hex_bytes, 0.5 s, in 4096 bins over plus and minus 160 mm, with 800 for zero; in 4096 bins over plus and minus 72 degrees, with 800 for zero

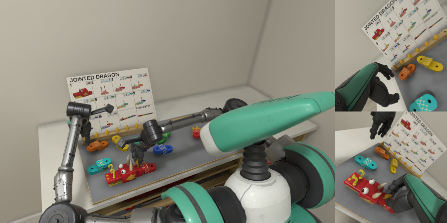R -78 643 659, 3 100 -5, -47 5 88, 8, tips 15 34 124, 24 57 126, 7 57 126, -10 43 56, -22 42 51. L -295 592 715, 1 100 -1, 46 -1 -89, 46, tips 15 -16 125, 24 -77 126, 7 -78 126, -10 -41 66, -21 -39 59. Base. Camera 726, 3 53 85, 100 -6 0

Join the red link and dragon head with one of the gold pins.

7F67E9836805806807FFF7FC8357E77F97E67FC7FD7F27FB80080080080080080080080080080080080084E800800800800800800800800800800800800800800800800800800
